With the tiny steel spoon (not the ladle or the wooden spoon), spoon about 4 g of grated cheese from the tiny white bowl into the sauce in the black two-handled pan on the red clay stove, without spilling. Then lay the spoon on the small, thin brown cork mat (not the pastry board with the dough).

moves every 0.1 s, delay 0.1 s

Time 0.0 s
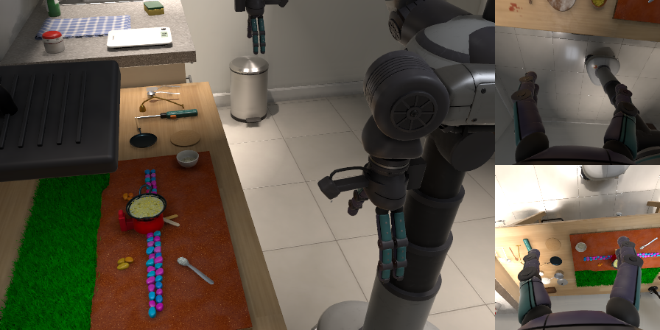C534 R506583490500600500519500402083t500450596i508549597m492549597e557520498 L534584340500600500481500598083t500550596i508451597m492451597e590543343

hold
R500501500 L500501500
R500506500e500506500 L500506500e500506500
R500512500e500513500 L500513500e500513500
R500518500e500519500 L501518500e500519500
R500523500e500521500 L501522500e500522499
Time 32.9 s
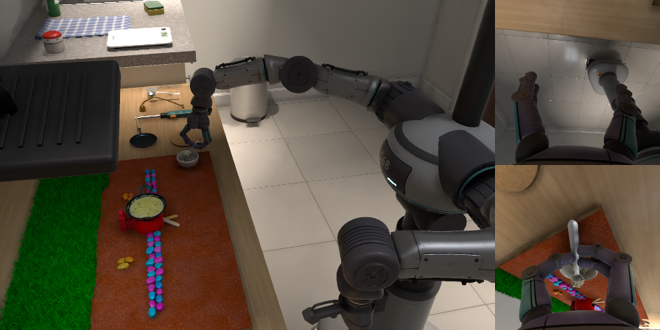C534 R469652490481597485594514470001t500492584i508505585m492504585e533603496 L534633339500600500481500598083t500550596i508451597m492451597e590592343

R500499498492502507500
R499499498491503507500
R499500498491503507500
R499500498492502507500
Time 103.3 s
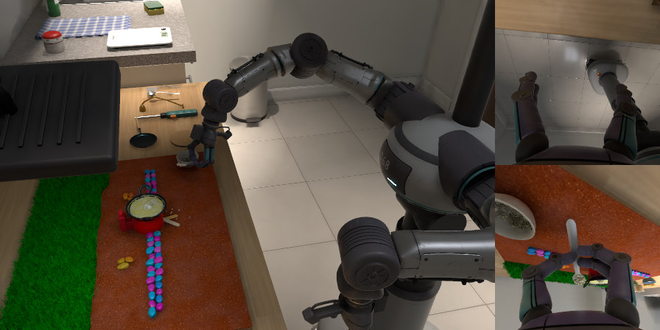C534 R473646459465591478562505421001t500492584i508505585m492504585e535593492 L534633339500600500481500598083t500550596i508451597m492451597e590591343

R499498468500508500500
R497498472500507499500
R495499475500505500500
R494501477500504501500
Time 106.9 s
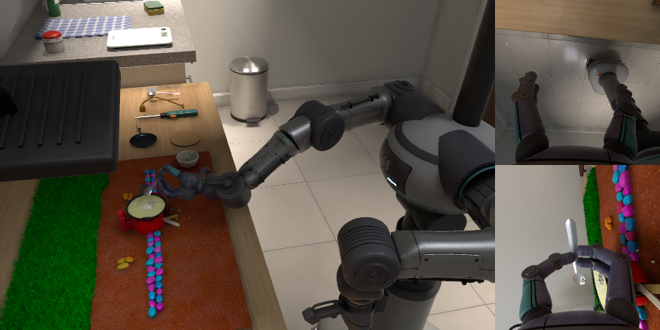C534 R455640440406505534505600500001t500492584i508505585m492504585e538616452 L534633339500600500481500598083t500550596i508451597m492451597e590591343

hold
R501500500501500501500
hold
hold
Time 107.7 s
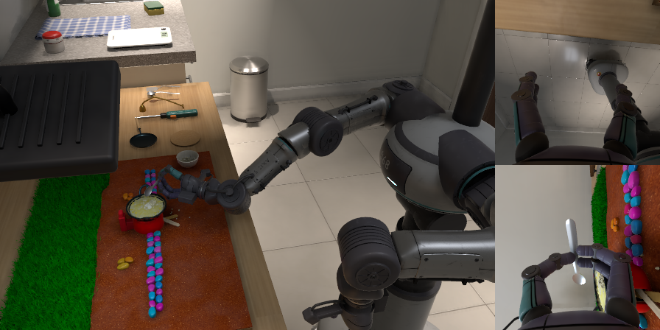C534 R455640440406501535502600502001t500492584i508505585m492504585e538616453 L534633339500600500481500598083t500550596i508451597m492451597e590591343

R506497511491499484500e497461516
R509496516491500478500e499457521
R513495525496502474500e500459525
R515494533502503473500e500465527
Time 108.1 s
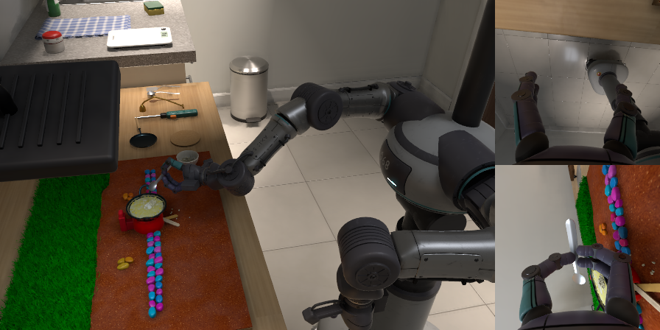C534 R458639446410530533528595490000t500492584i508505585m492504585e537599461 L534633339500600500481500598083t500550596i508451597m492451597e590592343

R515494539508504472500
R513494543513504472500
R510496545516504473500
R508497546518504474500
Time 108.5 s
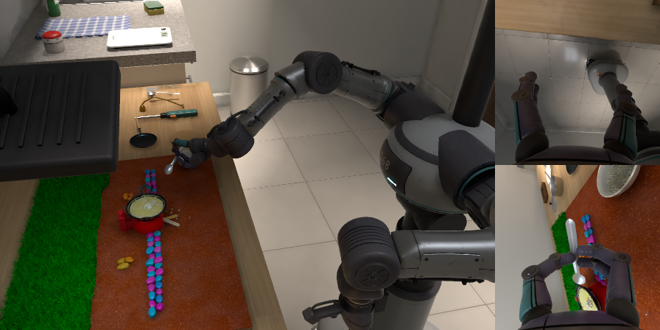C534 R464637463431558544564577499000t500492584i508504585m492504585e537591472 L534633339500600500481500598083t500550596i508451597m492451597e590591343

R505498544518504475500
R503500540517504476500
R502503534515504479500
R501504528512504482500
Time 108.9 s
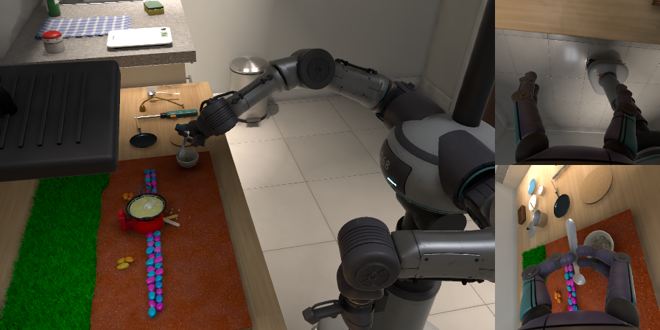C534 R467637482457565563587548510000t500492584i508504585m492504585e534596476 L534633339500600500481500598083t500550596i508451597m492451597e590591343

R500505523510504485500
R499506518508503488500
R499505513506502492500
R500504509503501495500
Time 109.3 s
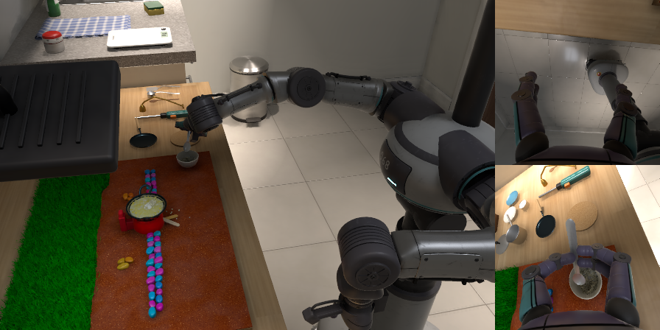C534 R467640491474563573596527510000t500492584i508504585m492504585e531607475 L534633339500600500481500598083t500550596i508451597m492451597e590591343

R500502505
R500501502501500500500
R500500501
hold
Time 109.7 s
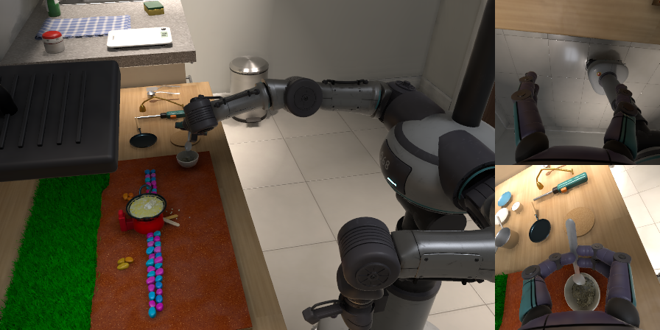C534 R467641493477562575597524510000t500492584i508504585m492504585e531609475 L534633339500600500481500598083t500550596i508451597m492451597e590591343

hold
R500502500
R499504500499500501500
R499507499
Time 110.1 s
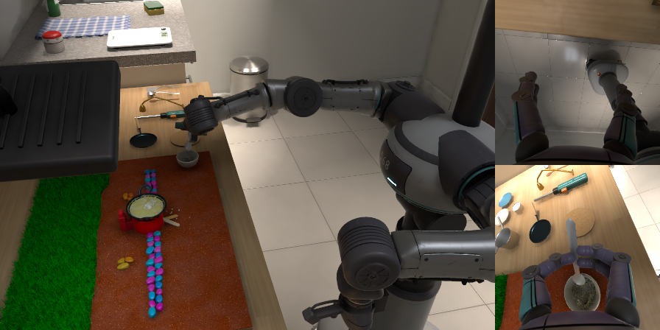C534 R467641493476562575596525510000t500492584i508504585m492504585e531609475 L534633339500600500481500598083t500550596i508451597m492451597e590591343

R499509499500500502500m500498500
R499508499501500502500
R499506499502500501500
R500505499
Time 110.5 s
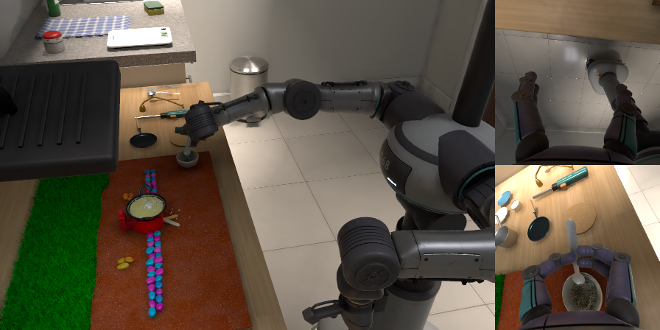C534 R466645493475561575596527510000t500492584i508504585m492503585e530611474 L534633339500600500481500598083t500550596i508451597m492451597e590591343

R500506499
R500506499497500500500
R500506499493500499500
R499506499490500499500
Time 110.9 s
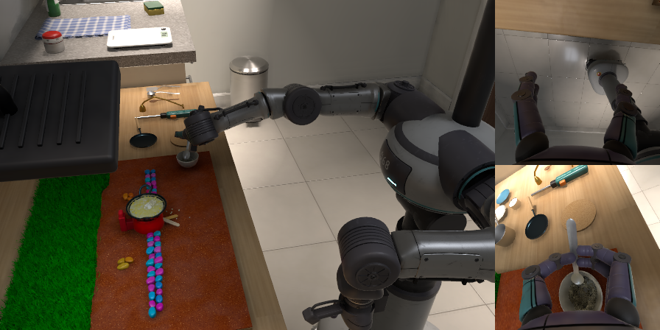C534 R466647492475563574596527510000t500492584i508504585m492503585e530612475 L534633339500600500481500598083t500550596i508451597m492451597e590591343

R499506498487500499500
R500506498486500498500
R500505498486500498500
R500503497488500499500
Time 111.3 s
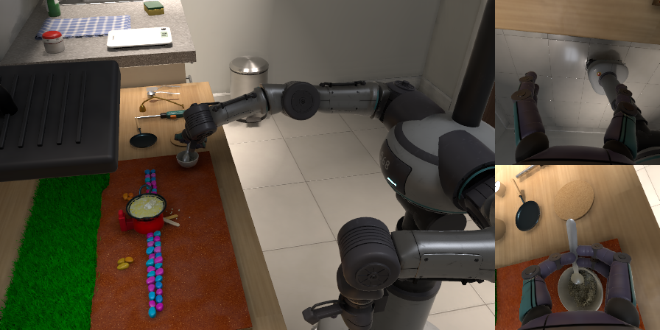C534 R466650491477576560596526505000t500492584i508504585m492503585e530612478 L534633339500600500481500598083t500550596i508451597m492451597e590591343

R500501496490500499500
R500500497491500500500
R500500497491500500500
R500500498489500499500
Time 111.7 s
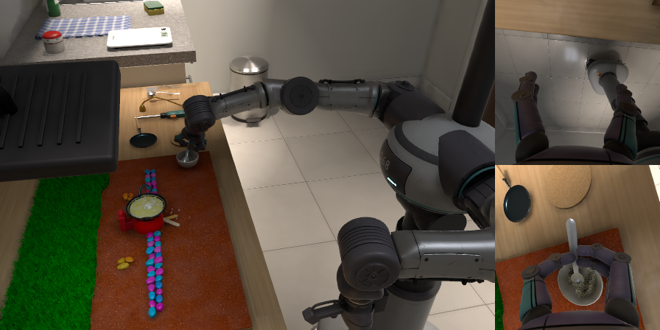C534 R466651490477585548597526501000t500492584i508504585m492503585e530610480 L534633339500600500481500598083t500550596i508451597m492451597e590591343

R500500500486501499500
R501500501484503499500
R502501501483504499500
R503501502482505499500
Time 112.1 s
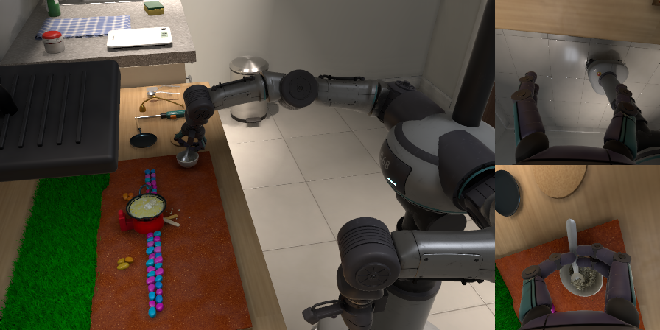C534 R466651489479593530597524492000t500492584i508504585m492503585e530609485 L534633339500600500481500598083t500550596i508451597m492451597e590591343

R504500503482507500500
R505499503482508500500
R505499503483508500500
R505499503483508500500
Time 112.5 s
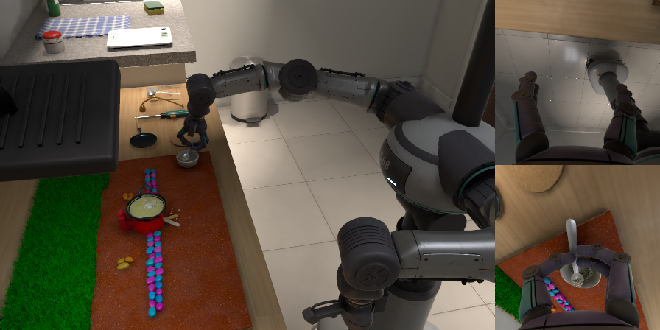C534 R468652490481598506595520477000t500492584i508504585m492503585e531606494 L534633339500600500481500598083t500550596i508451597m492451597e590591343

R504499502484508500500
R503499500484508501500
R502500498485509502500e506501521
R501501497485509503500
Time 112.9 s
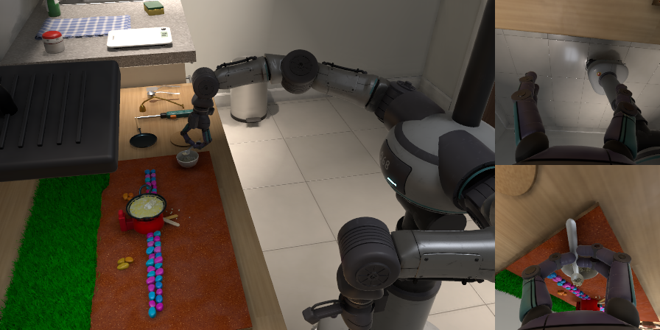C534 R469652490479597485591513461000t500492584i508504585m492503585e534605503 L534633339500600500481500598083t500550596i508451597m492451597e590591343

R500501497485509503500
R500501496485509502500
R500501496485508501500
R500500496488506500500
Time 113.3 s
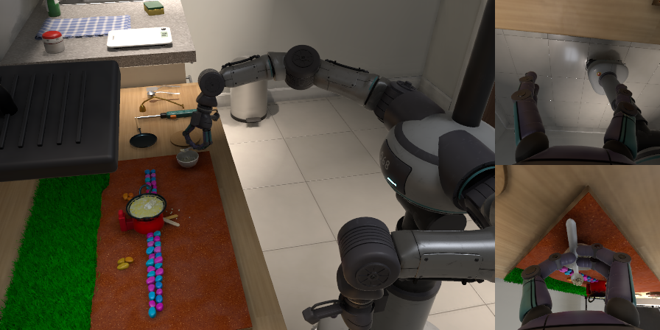C534 R469652488472590467584506447000t500493584i508504585m492503585e536606509 L534633339500600500481500598083t500550596i508451597m492451597e590591343

R500500497491505500500
hold
hold
hold
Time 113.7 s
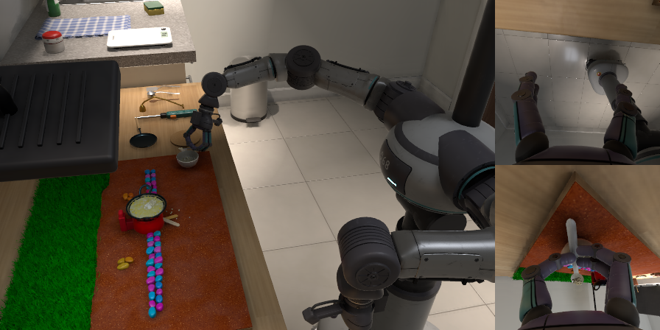C534 R469652487470586459581500441000t500493584i508504585m492503585e536607511 L534633339500600500481500598083t500550596i508451597m492451597e590591343

hold
hold
hold
R502498497
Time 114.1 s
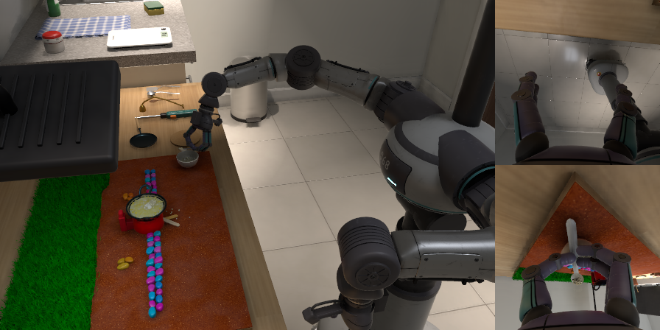C534 R469652487470586459581501442000t500493584i508504585m492503585e536607511 L534633339500600500481500598083t500550596i508451597m492451597e590591343

R503496494501501500500
R504495490503502500500
R504493485504503500500
R505492478504505499500
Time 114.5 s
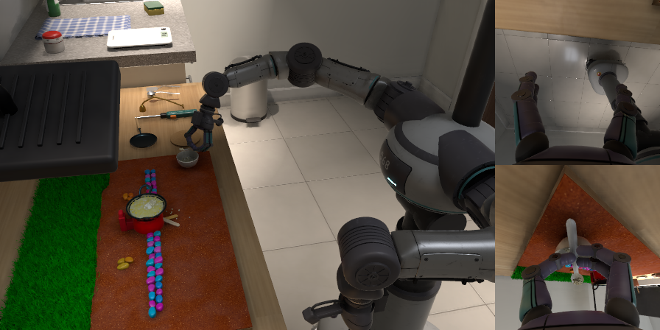C534 R470651483469587462580502440000t500493584i508504585m492503585e537604510 L534633339500600500481500598083t500550596i508451597m492451597e590591343

R506492471504508499500
R506492466503510498500
R505493463502510498500
R504494462502510498500
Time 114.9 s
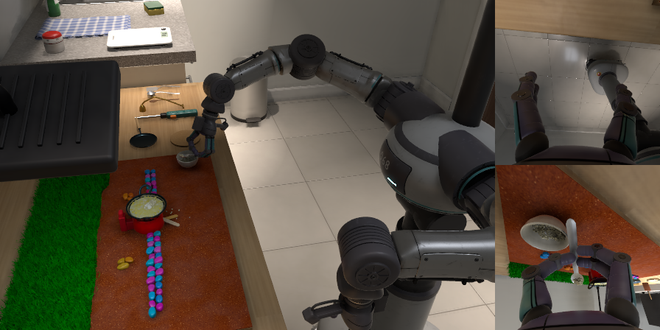C534 R472647471467590471572504431000t500493584i508504585m492503585e536596502 L534633339500600500481500598083t500550596i508451597m492451597e590591343

R503495462502510499500
R501496464501510499500
R500497466500509499500
R499499469500508499500
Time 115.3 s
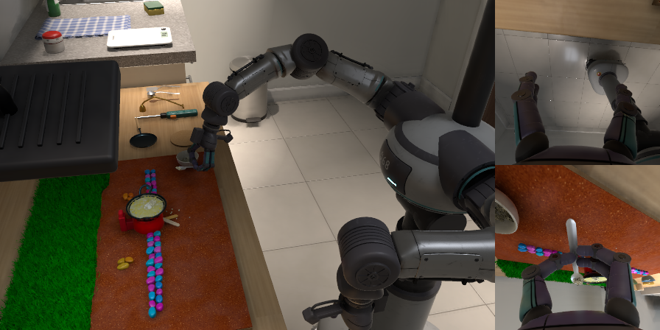C534 R473646455465591478561504421000t500493584i508504585m492503585e535593489 L534633339500600500481500598083t500550596i508451597m492451597e590591343

R497499472500506500500
R496499475500505500500
R494500478500505501500
R492501481500504502500
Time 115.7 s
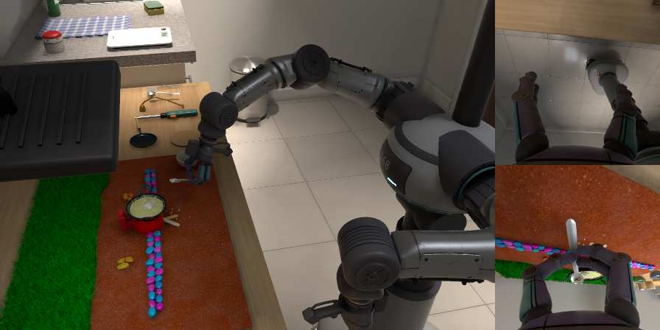C534 R471645443464591481554504416000t500493584i508504585m492503585e534597478 L534633339500600500481500598083t500550596i508451597m492451597e590591343

R490502484500502503500
R488502487501500504500
R487502490502499506500
R488503494504497509500
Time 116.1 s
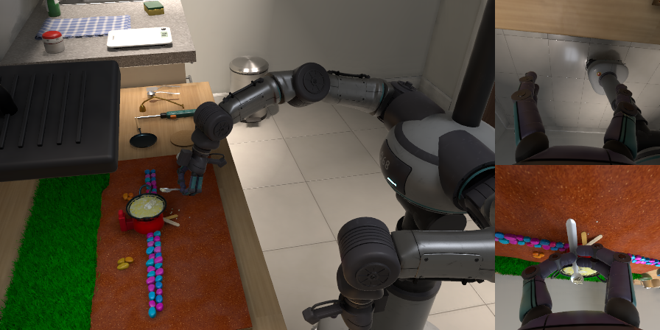C534 R466646437459590483551507415000t500493584i508504585m492503585e533604469 L534633339500600500481500598083t500550596i508451597m492451597e590591343

R488503498506495511500
R488502501509493511500
R490501503513491511500
R492500505516491511500
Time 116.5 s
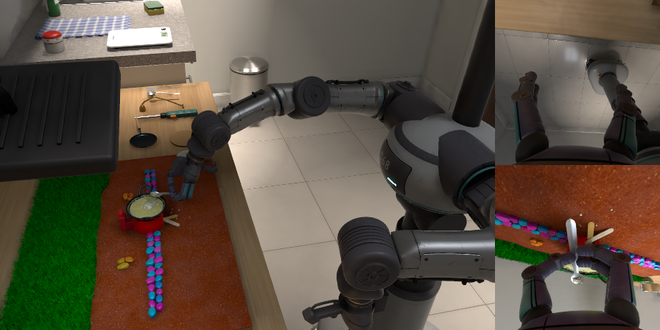C534 R461647436447584489556525421000t500493584i508504585m492503585e533607466 L534633339500600500481500598083t500550596i508451597m492451597e590591343

R493499507517491511500
R493499506517491510500
R494498505517492509500
R496498504517494509500
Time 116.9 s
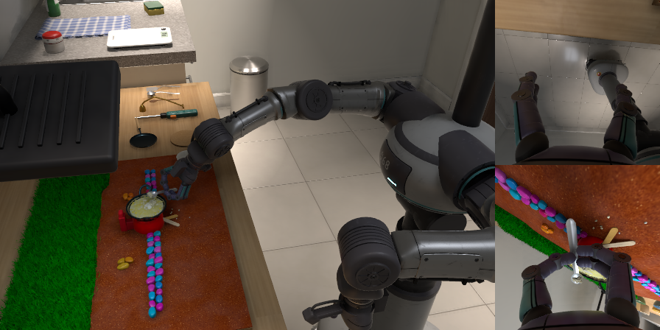C534 R458647439435576501560552439000t500493584i508504585m492503585e534606464 L534633339500600500481500598083t500550596i508451597m492451597e590591343

R497497504516496509500
R497497503515497508500
R497498502514498508500
R498498501513499508500
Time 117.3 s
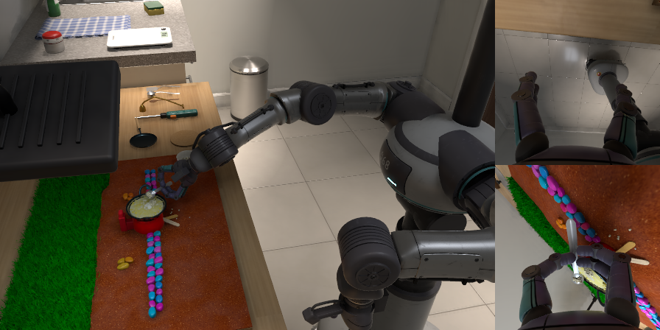C534 R456646440426566514556571457000t500493584i508504585m492503585e536606460 L534633339500600500481500598083t500550596i508451597m492451597e590591343

R499498501512499508500
R500498501510499508500
R500498501509500508500
R500498501508500508500
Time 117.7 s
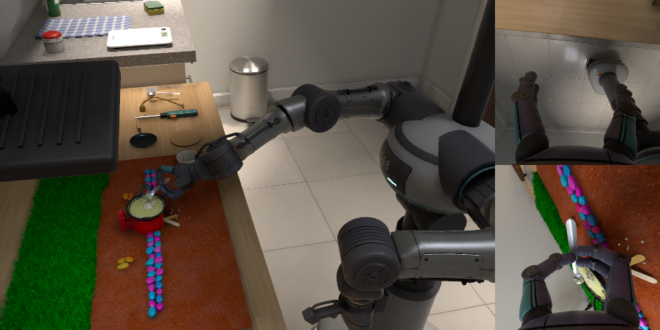C534 R455645441419553523547584471000t500493584i508504585m492503585e537607456 L534633339500600500481500598083t500550596i508451597m492451597e590591343

R500499501508500508500
R500498501507500508500e500503497
R500499500507500508500
R499498500507500510500e501506498
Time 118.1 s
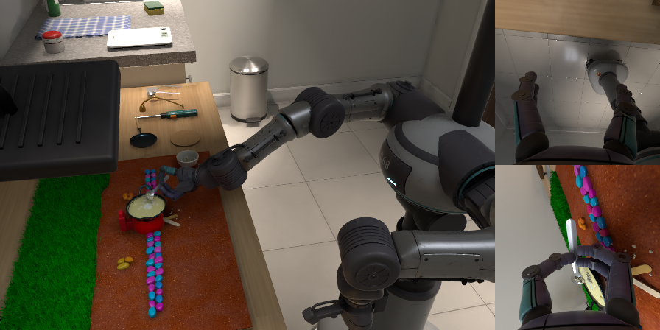C534 R455644441413541529536591481000t500493584i508504585m492503585e538608454 L534633339500600500481500598083t500550596i508451597m492451597e590591343

R500499500507500511500
R500499501507500511500e500508497
R500499501508500512500
R500499500508501512500e498515501
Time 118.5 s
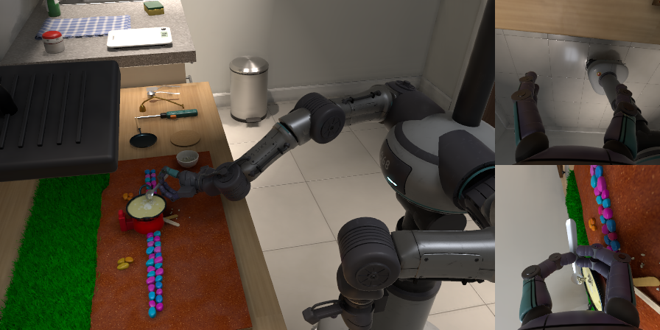C534 R455644441408523532521597492000t500493584i508504585m492503585e538612453 L534633339500600500481500598083t500550596i508451597m492451597e590591343

R500499500507501511500
R500499501505501509500
R500499500504500507500
R500499500503500504500
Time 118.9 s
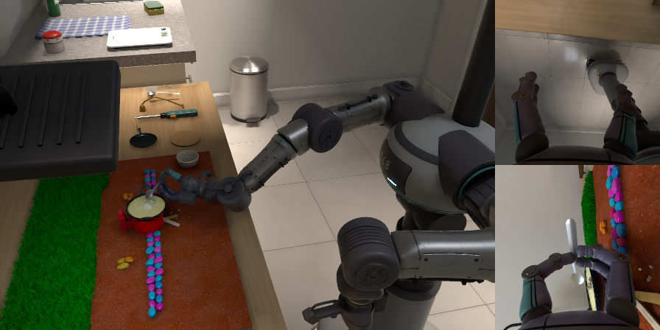C534 R455643441406506535507600501000t500493584i508504585m492503585e538618453 L534633339500600500481500598083t500550596i508451597m492451597e590591343

hold
hold
R502498502495500496500e496487507
R504496504489499492500
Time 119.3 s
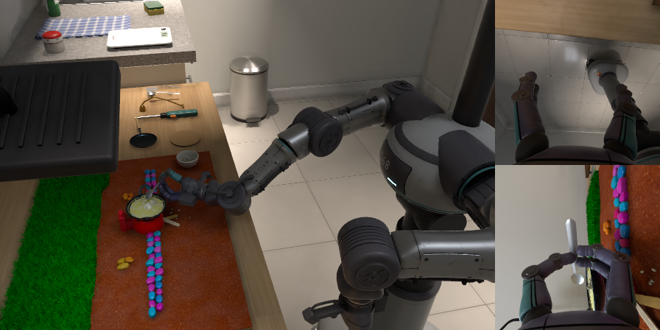C534 R455643442406504535505600502000t500493584i508504585m492503585e538616454 L534633339500600500481500598083t500550596i508451597m492451597e590591343

R506494505483499488500
R508493509477501485500
R511492514470504485500
R512494519465507486500
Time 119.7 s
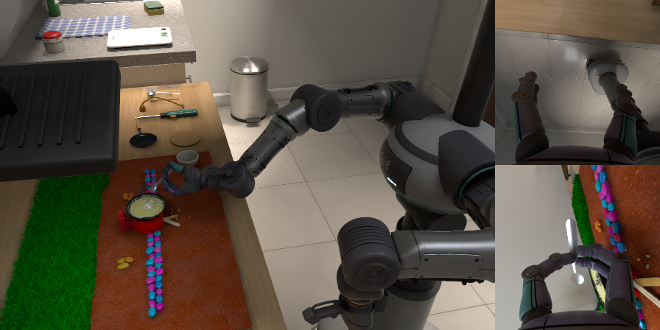C534 R458641445410530530523594473000t500493584i508504585m492503585e537599461 L534633339500600500481500598083t500550596i508451597m492451597e590591343

R513496525462513488500
R514497530461518490500
R513498532462523491500
R510499533463526491500e500490539
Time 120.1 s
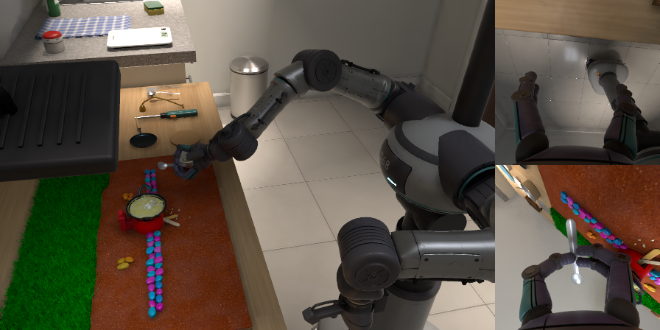C534 R464640456422559522523559423000t500493584i508504585m492503585e538588476 L534633339500600500481500598083t500550596i508451597m492451597e590591343

R507500533465529493500e499497536
R504501534468533495500e499501530
R501502535471536496500e499504525
R499503535472537497500
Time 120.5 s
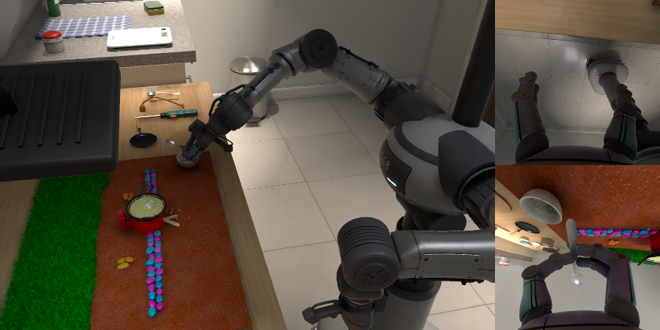C534 R467640470438576519484512402000t500493584i508504585m492503585e538588490 L534633339500600500481500598083t500550596i508451597m492451597e590591343

R497504536474538497500
R496504536476538498500
R495507536477539500500
R494509537478539501500
